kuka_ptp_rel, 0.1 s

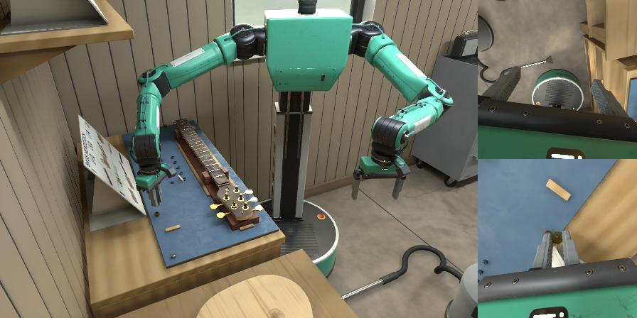R joints 54 62 -63 74 76 -80 -58, 610 -551 111, 1 0 -100, 93 -37 0, 16. L joints 68 21 -66 72 66 -98 45, 702 130 197, 0 0 -100, 0 -100 0, 110. Torso joints 792. Base. Camera 1524 -257 833, -85 -1 -52, 0 100 -2

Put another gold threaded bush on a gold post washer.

R: PTP_REL {A1 1.08, A2 0.47, A3 -2.02, A4 2.01, A5 0.63, A6 0.39, A7 -5.20}
R: GRIP(0.3)
L: PTP_REL {A1 0.01, A2 -0.04, A3 -0.01, A4 -0.06, A5 -0.01, A6 0.01, A7 -0.02}
